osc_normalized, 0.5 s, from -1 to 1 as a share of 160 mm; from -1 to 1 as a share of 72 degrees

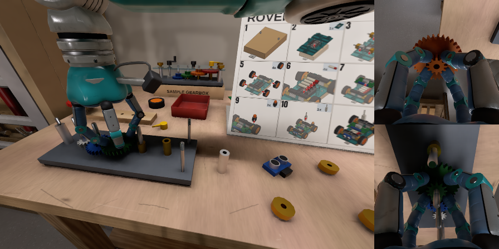R 384 106 48, 1 1 -100, -45 89 0, 29, tips 0 -22 123, 21 0 123, 0 21 123, -21 0 123. L 416 388 154, 0 0 -100, 60 -80 0, 19, tips 0 16 123, 16 0 123, 0 -16 123, -16 0 123. Base. Head -5 31. Camera 167 -8 198, 85 -8 -52, -9 -100 0

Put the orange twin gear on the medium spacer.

[0.000, 0.000, 0.000, 0.000, 0.000, 0.000, 0.35, 0.000, 0.000, 0.000, 0.000, 0.000, 0.000, 0.000, 0.008, 0.000, -0.009, 0.000, 0.000, 0.000, 0.000, 0.000, 0.000, 0.000, 0.000, 0.93, 0.000, 0.000, 0.000, 0.000, 0.000, 0.000, 0.000, 0.000, 0.000, 0.000, 0.000, 0.000, 0.000, 0.000, 0.000, 0.000, 0.000]
